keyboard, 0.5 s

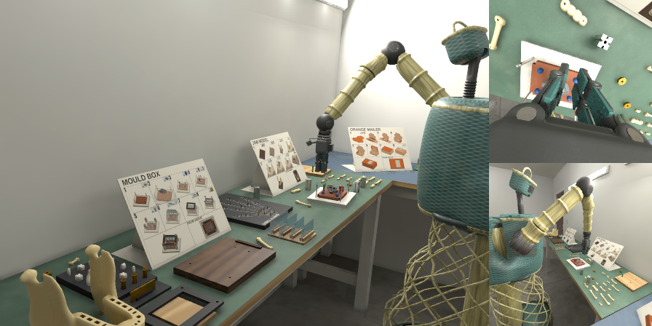R 407 487 2070, 0 100 0, 44 0 90, 18. Base. Camera 1487, 1 22 97, 100 -4 0

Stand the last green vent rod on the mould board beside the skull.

> d5 r2 w121 e1
